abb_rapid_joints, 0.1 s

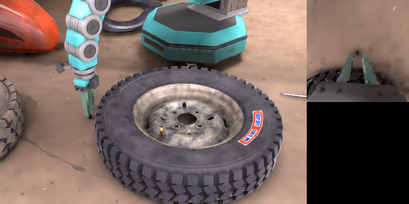R joints -43 29 18 12 -3 15 -117, 657 205 35, 0 0 -100, -81 -59 0, 24. Torso joints 97. Camera 1046 1081 714, -50 -66 -57, -80 60 1
MoveAbsJ [-42.6,28.7,17.9,11.9,-2.8,15.2,-117.3], vmax, fine, tool0;
g_MoveTo 23.8;
Set_torso [96.6];

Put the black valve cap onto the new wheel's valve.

MoveAbsJ [-42.4,29.0,17.6,11.7,-2.2,15.2,-117.5], vmax, fine, tool0;
